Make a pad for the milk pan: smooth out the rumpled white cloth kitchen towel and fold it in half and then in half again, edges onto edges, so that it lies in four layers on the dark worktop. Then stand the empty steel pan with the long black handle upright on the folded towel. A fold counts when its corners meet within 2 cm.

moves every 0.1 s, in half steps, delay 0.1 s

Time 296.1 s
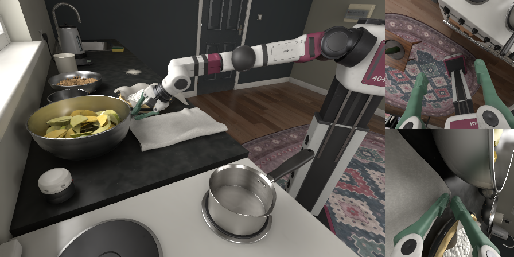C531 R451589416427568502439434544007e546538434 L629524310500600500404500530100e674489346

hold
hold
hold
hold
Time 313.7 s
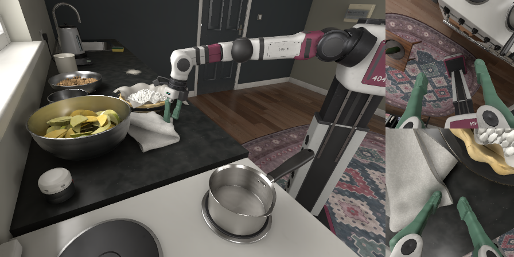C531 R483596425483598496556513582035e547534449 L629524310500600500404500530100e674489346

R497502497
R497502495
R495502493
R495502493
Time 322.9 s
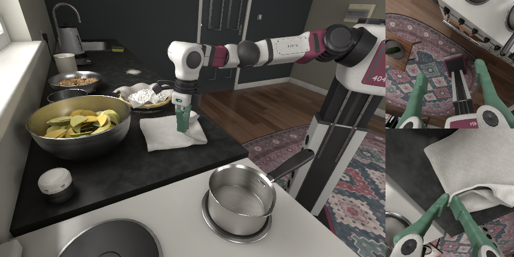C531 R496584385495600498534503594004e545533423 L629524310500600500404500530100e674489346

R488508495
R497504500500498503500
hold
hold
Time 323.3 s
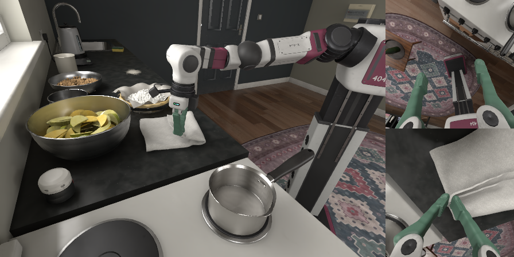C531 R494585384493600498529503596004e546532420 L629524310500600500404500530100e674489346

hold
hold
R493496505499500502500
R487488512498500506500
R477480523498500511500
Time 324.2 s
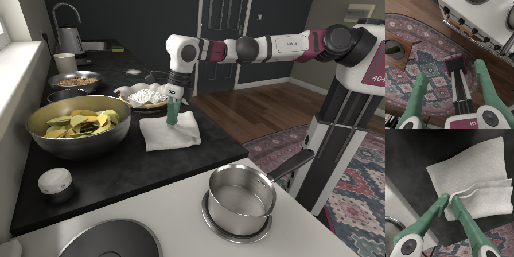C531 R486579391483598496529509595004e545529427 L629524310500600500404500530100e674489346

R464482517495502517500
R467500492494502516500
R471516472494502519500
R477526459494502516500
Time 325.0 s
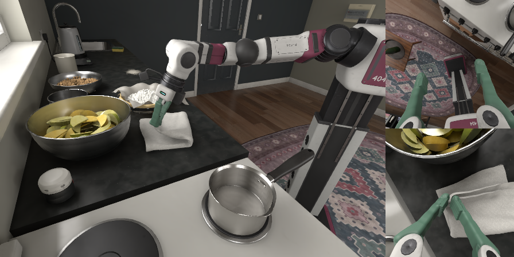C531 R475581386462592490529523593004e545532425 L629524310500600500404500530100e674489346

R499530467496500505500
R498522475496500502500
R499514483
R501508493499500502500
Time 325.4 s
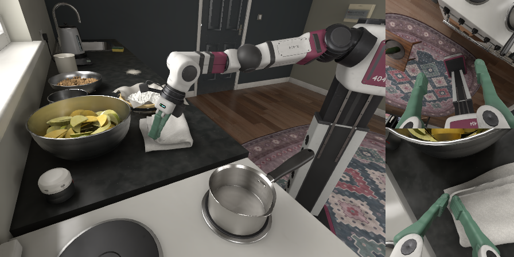C531 R474586379459590487528526592004e546535420 L629524310500600500404500530100e674489346

R501504498
hold
hold
R498506499
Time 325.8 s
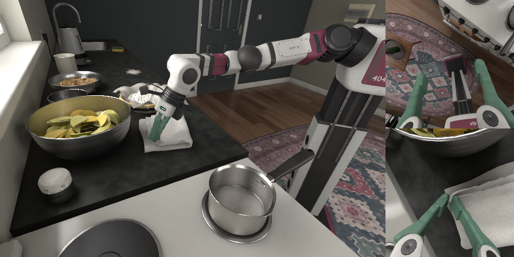C531 R474587378459590486528527592004e546535419 L629524310500600500404500530100e674489346

R495512496
R495514493
R497512495
R498508499
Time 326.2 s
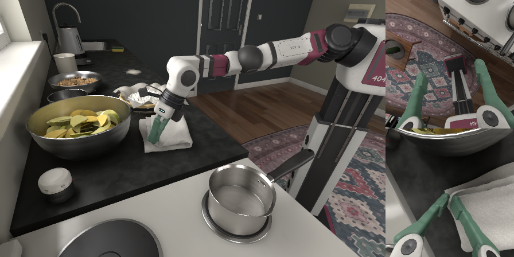C531 R474589377459590486528527592004e547535417 L629524310500600500404500530100e674489346

R498504499
hold
hold
R498502499499500502530
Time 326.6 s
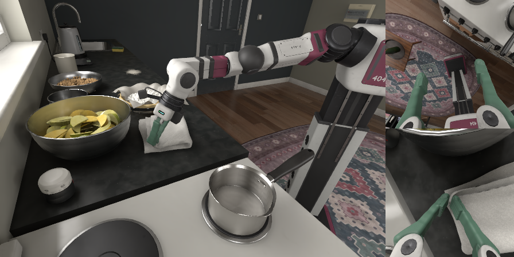C531 R474590377459590486528527592004e547535415 L629524310500600500404500530100e674489346

hold
R498500496499500504500
R497500495
R498500496499502504500
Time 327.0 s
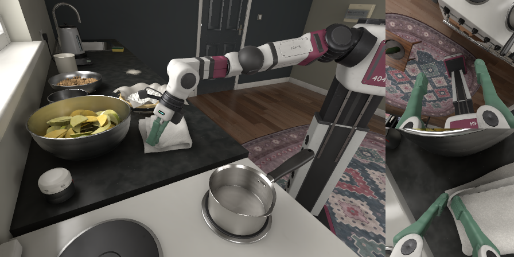C531 R473590376457589485527528592011e547536416 L629524310500600500404500530100e674489346

R498500493498502506500
R497500495498500506500
R497500495498500506500
R498496496
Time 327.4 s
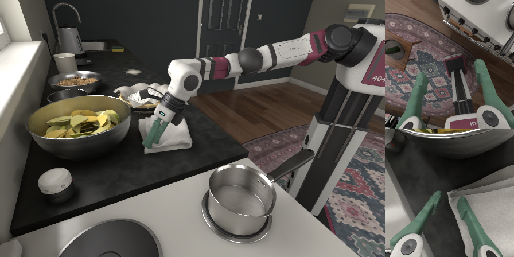C531 R473589375454587485527530591034e547537418 L629524310500600500404500530100e674489346

R500490497499500504500
R500474500
R502464507502504501500
R501464523507508501500
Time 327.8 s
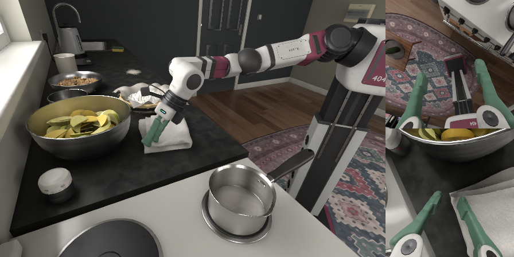C531 R472586374451586484526532591034e547537420 L629524310500600500404500530100e674489346

R497468540511510502500
R493476560514512505500
R488484577517516505500
R487492584520518502500
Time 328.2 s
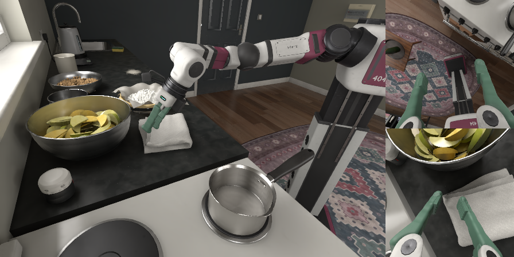C531 R472579383448585494532526591034e545534425 L629524310500600500404500530100e674489346

R489498586520518502500
R487508584518518497500
R484516582517518496500
R487520579515518495500
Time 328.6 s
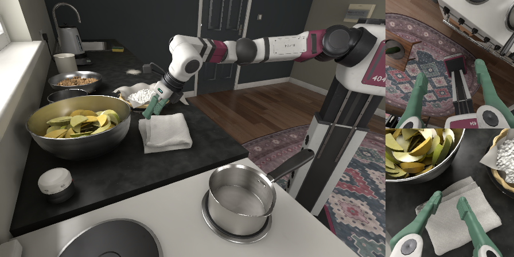C531 R469578402448584514545513589034e545532431 L629524310500600500404500530100e674489346

R487520576514518493500
R490518560512514495500
R494514540508508497500
R496506520504504498500
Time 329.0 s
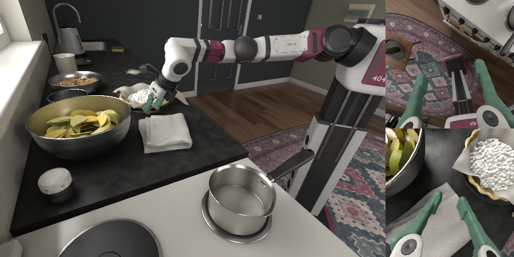C531 R466582418455584528556502583034e545530428 L629524310500600500404500530100e674489346

R499502504
hold
hold
R499504502500488500500
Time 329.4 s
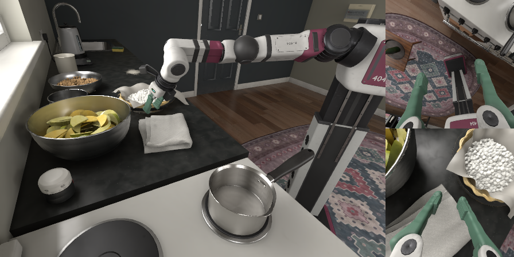C531 R466583420456584531557500582034e545530427 L629524310500600500404500530100e674489346

R499506502498474499500
R499506504498460496500
R499508504497446495500
R500510503495440493500
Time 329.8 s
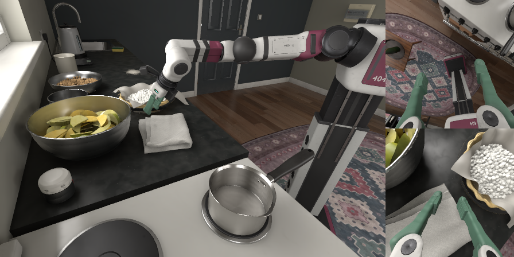C531 R465583421452585522541500591034e545531435 L629525310500600500404500530100e674489346

R500510503495440493500
R500510503495438493500
R500510503495440493500
R499508502495454496500
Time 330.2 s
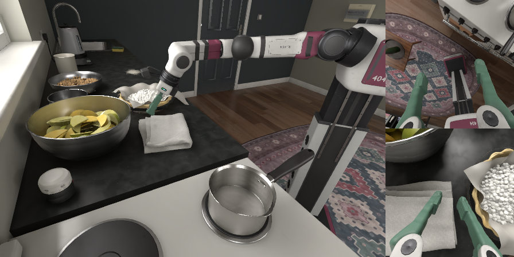C531 R466585421452588497496501600034e546531446 L629524310500600500404500530100e674489346

R500506500497468497500
R500504500498484499500
hold
hold
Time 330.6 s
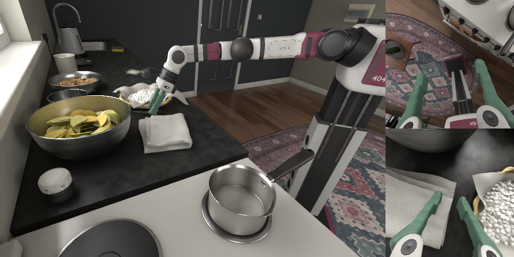C531 R465586422457589483471504596034e546533445 L629524310500600500404500530100e674489346

R502502501500500500500
hold
R500500500
hold
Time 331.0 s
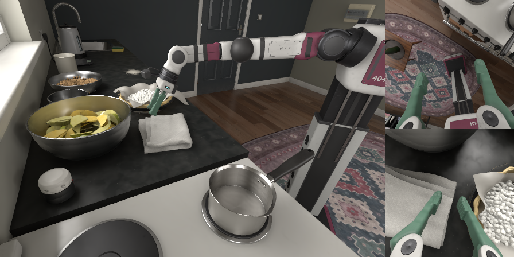C531 R466586422457589483471504596034e547533446 L629524310500600500404500530100e674489346

hold
R500506500
R500512500
R501518498
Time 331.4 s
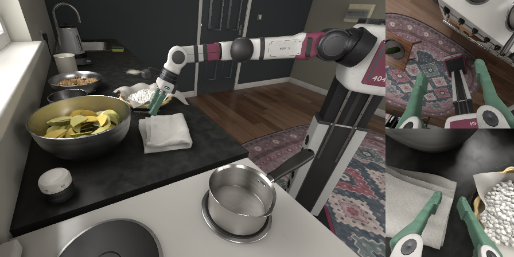C531 R466587422457589483471504596034e547533446 L629524310500600500404500530100e674489346

R501522498
R500518500500498500500
R500512500
R501508498
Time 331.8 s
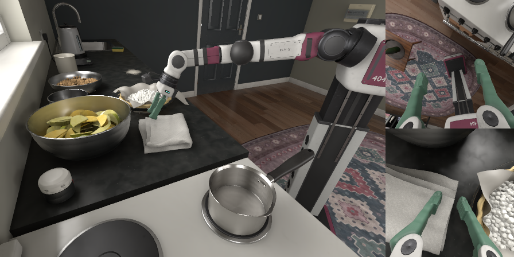C531 R466590422457589483471504595034e547535445 L629524310500600500404500530100e674489346

hold
R500502500
hold
R500502500500500497472
R500502497
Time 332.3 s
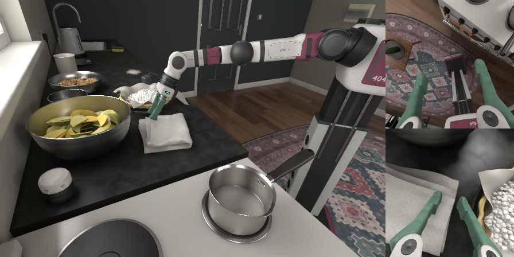C531 R466591421457589483470504595034e547535444 L629524310500600500404500530100e674489346

R501502493
R504500490
R504500490
R504500490
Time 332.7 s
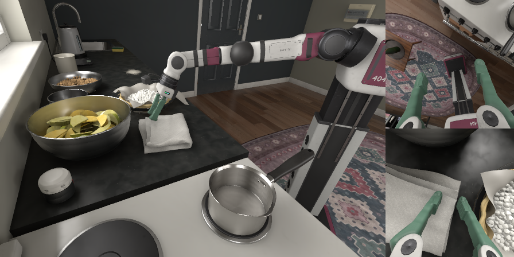C531 R466591420458589483470504595031e547535443 L629524310500600500404500530100e674489346

R504502490500502500500
R502502491
hold
hold
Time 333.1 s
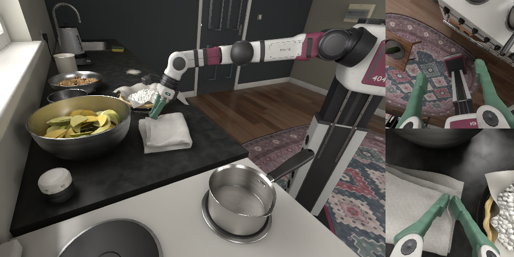C531 R467591418458589483471504596003e547535444 L629524310500600500404500530100e674489346

R500500500
hold
hold
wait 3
R497496500500500503500
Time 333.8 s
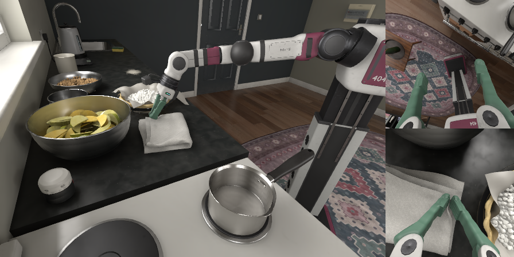C531 R467591418458589483471504596002e547535444 L629524310500600500404500530100e674489346

R494492498500498506500
R488492495501498508500
R483494495499500510500
R478496494499500513500
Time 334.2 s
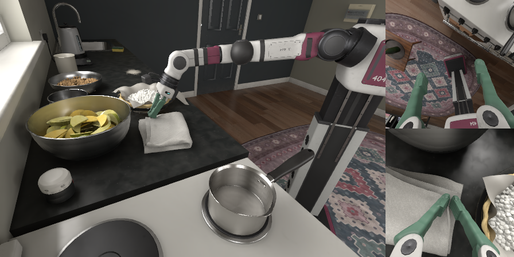C531 R466589417455588483470503595002e547535444 L629524310500600500404500530100e674489346

R477498493499500513500
R481500494498500511500
R486500495499500510500
hold
